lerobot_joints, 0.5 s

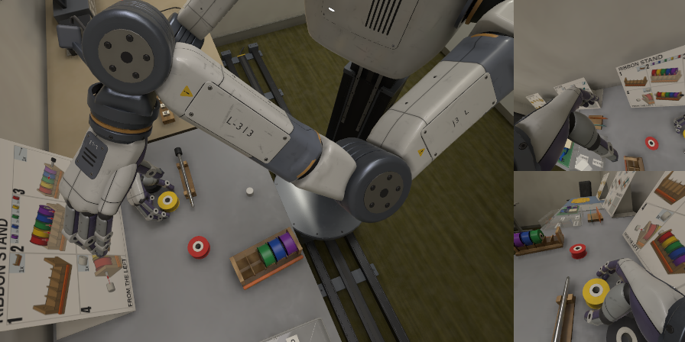R joints 38 30 -45 33 112 -67 -55, 547 -249 20, -38 52 -77, 81 59 0, 72, tips 14 3 124, 24 90 126, 6 91 126, -10 41 66, -21 39 59. L joints 67 -8 -42 80 15 -108 45, 621 -65 438, 0 0 -100, -100 0 0, 96, tips 15 12 123, 21 -106 124, 4 -106 125, -13 -107 122, -28 -104 102. Torso joints 800. Base. Camera 615 187 814, -34 -33 -88, -65 76 -4
{"right_j1.pos": 38.3, "right_j2.pos": 29.7, "right_j3.pos": -44.6, "right_j4.pos": 33.5, "right_j5.pos": 112.4, "right_j6.pos": -66.8, "right_j7.pos": -54.6, "right_grip.pos": 75, "right_thumb_x.pos": 14.4, "right_thumb_y.pos": 3.1, "right_thumb_z.pos": 124.4, "right_index_x.pos": 23.9, "right_index_y.pos": 90.2, "right_index_z.pos": 125.5, "right_middle_x.pos": 6.3, "right_middle_y.pos": 90.6, "right_middle_z.pos": 125.6, "right_ring_x.pos": -9.8, "right_ring_y.pos": 40.5, "right_ring_z.pos": 65.7, "right_little_x.pos": -21.3, "right_little_y.pos": 39.1, "right_little_z.pos": 59.5, "left_j1.pos": 67.4, "left_j2.pos": -7.9, "left_j3.pos": -41.6, "left_j4.pos": 80.0, "left_j5.pos": 15.0, "left_j6.pos": -107.6, "left_j7.pos": 44.8, "left_grip.pos": 100, "left_thumb_x.pos": 15.0, "left_thumb_y.pos": 12.0, "left_thumb_z.pos": 123.1, "left_index_x.pos": 21.1, "left_index_y.pos": -105.6, "left_index_z.pos": 124.2, "left_middle_x.pos": 4.0, "left_middle_y.pos": -106.2, "left_middle_z.pos": 125.3, "left_ring_x.pos": -12.6, "left_ring_y.pos": -106.9, "left_ring_z.pos": 121.5, "left_little_x.pos": -28.2, "left_little_y.pos": -104.4, "left_little_z.pos": 102.2, "t1.pos": 800.0, "forward.pos": 0.0, "left.pos": 0.0, "turn_left.pos": 0.0}

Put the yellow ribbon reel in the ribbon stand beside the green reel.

{"right_j1.pos": 38.3, "right_j2.pos": 29.8, "right_j3.pos": -44.6, "right_j4.pos": 33.6, "right_j5.pos": 112.4, "right_j6.pos": -66.7, "right_j7.pos": -54.5, "right_grip.pos": 38, "right_thumb_x.pos": 15.2, "right_thumb_y.pos": 21.4, "right_thumb_z.pos": 124.5, "right_index_x.pos": 23.9, "right_index_y.pos": 70.0, "right_index_z.pos": 125.6, "right_middle_x.pos": 6.3, "right_middle_y.pos": 69.8, "right_middle_z.pos": 125.7, "right_ring_x.pos": -9.8, "right_ring_y.pos": 40.4, "right_ring_z.pos": 65.7, "right_little_x.pos": -21.2, "right_little_y.pos": 39.1, "right_little_z.pos": 58.9, "left_j1.pos": 67.4, "left_j2.pos": -7.9, "left_j3.pos": -41.6, "left_j4.pos": 80.0, "left_j5.pos": 15.0, "left_j6.pos": -107.6, "left_j7.pos": 44.8, "left_grip.pos": 100, "left_thumb_x.pos": 15.0, "left_thumb_y.pos": 12.0, "left_thumb_z.pos": 123.1, "left_index_x.pos": 21.1, "left_index_y.pos": -105.6, "left_index_z.pos": 124.2, "left_middle_x.pos": 4.0, "left_middle_y.pos": -106.2, "left_middle_z.pos": 125.3, "left_ring_x.pos": -12.6, "left_ring_y.pos": -106.9, "left_ring_z.pos": 121.5, "left_little_x.pos": -28.2, "left_little_y.pos": -104.3, "left_little_z.pos": 102.2, "t1.pos": 800.0, "forward.pos": -0.1, "left.pos": -0.1, "turn_left.pos": 0.0}
